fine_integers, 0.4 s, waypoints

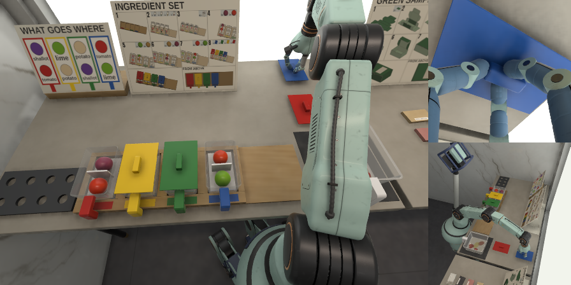R 491 -455 22, 5 -4 -100, 90 -42 6, 16, tips 0 -20 145, 13 6 146, -13 6 146. Base. Head -29 57. Camera 40 176 528, 47 -26 -84, -48 -88 0
49128,-45522,2225,25999,16500,272,1601,0,-1993,14456,1269,602,14581,-1262,616,14560,0,0,0,-5006,10014

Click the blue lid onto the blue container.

49188,-45566,8535,25982,16482,279,2038,0,526,12999,-2234,-1296,11569,2060,-1186,11670,4,1,0,-5005,10004
